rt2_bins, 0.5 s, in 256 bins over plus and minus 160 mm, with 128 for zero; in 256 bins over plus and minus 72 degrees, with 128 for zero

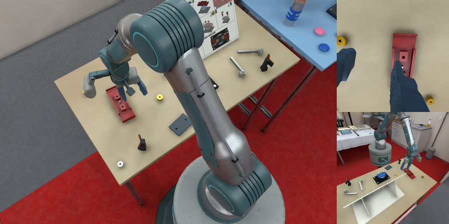R 514 185 82, 0 1 -100, 9 100 1, 66. Base. Camera -38 217 991, 42 -16 -89, -36 -93 0

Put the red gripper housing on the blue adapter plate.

0 138 168 102 127 128 148 68 128 128 128
